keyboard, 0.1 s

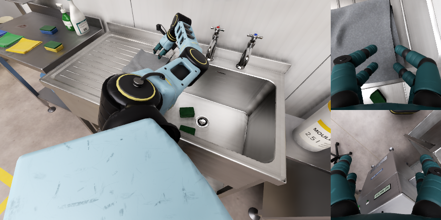R 426 269 -178, 0 100 0, -34 0 94, 112, tips 19 -66 131, 19 66 131, -19 66 131, -19 -66 131. L -31 475 754, -45 83 32, 58 0 81, 29, tips 18 23 131, 19 -22 131, -19 -23 131, -19 22 131. Camera 1437, 0 80 59, 100 0 0

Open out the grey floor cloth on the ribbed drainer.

L> d1 f2
